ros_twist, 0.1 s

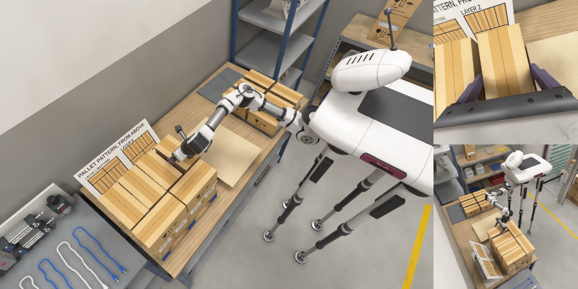R 659 465 1163, 58 1 -81, -1 -100 -1, 100. Base. Camera 170 827 2081, 34 -45 -83, -80 -60 0

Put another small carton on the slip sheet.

twist: {linear: {x: 0.001, y: -0.004, z: 0.045}, angular: {x: 0.56, y: 0.00, z: 0.00}}
gripper: {position: 0.100}
cmd_vel: {linear: {x: 0.000, y: 0.000}, angular: {z: 0.00}}
